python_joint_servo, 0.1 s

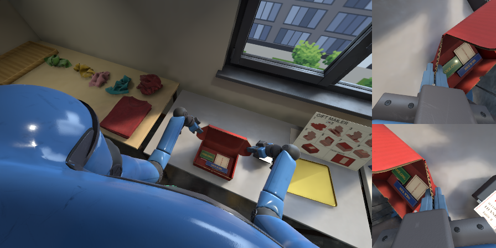R joints 10 11 85 33 -88 -59, 544 -177 958, 21 52 -83, 79 -59 -17, 7. L joints 4 6 91 30 -83 -48, 534 139 959, 26 -47 -84, -72 -68 16, 7. Torso joints 834. Base. Camera 93 29 1746, 48 23 -85, 43 -90 0
right.servo_j([0.181, 0.190, 1.481, 0.578, -1.541, -1.038])
right.gripper.move(0.007)
left.servo_j([0.072, 0.110, 1.594, 0.516, -1.456, -0.840])
left.gripper.move(0.007)
torso.move(0.834)
base.move(0.000, 0.000, 0.000)

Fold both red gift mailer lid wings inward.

right.servo_j([0.154, 0.122, 1.574, 0.535, -1.474, -0.918])
left.servo_j([0.037, 0.058, 1.662, 0.463, -1.395, -0.717])
left.gripper.move(0.004)
